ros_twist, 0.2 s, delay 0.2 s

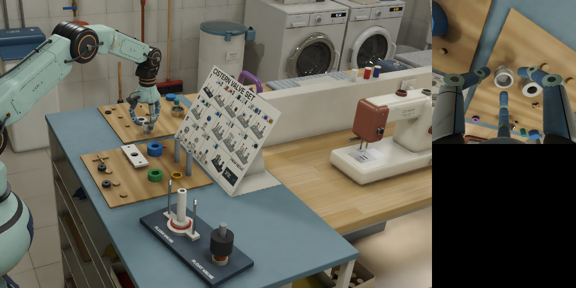R 554 340 52, 0 0 -100, 0 100 0, 55, tips 0 -36 147, 31 18 146, -30 17 146. Base. Camera -4 -1266 902, 41 78 -48, 90 -43 6

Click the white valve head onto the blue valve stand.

twist: {linear: {x: 0.000, y: 0.000, z: -0.005}, angular: {x: 0.00, y: 0.00, z: 0.00}}
gripper: {position: 0.057}
thumb: {thumb_x: 0.000, thumb_y: 0.000, thumb_z: 0.000}
index: {index_x: 0.000, index_y: 0.000, index_z: 0.000}
middle: {middle_x: 0.000, middle_y: 0.000, middle_z: 0.000}
cmd_vel: {linear: {x: 0.000, y: 0.000}, angular: {z: 0.00}}
